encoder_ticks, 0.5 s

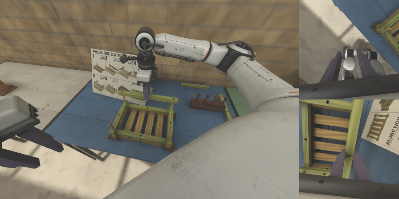R joints 84 43 -77 103 -92 100 8, 458 -197 960, 0 0 -100, 77 -63 0, 21. L joints 109 48 -87 127 -70 96 -85, 327 169 1038, 0 0 -100, 26 -97 0, 42. Torso joints 363. Base. Camera 139 -38 1330, 58 -32 -75, -48 -88 0
3007,2539,1174,3216,1001,3188,2142,21,3283,2599,1063,3497,1255,3139,1083,42,363,0,0,2048

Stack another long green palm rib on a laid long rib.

2998,2549,1173,3228,996,3176,2143,0,3283,2599,1063,3497,1255,3138,1083,42,363,0,0,2048
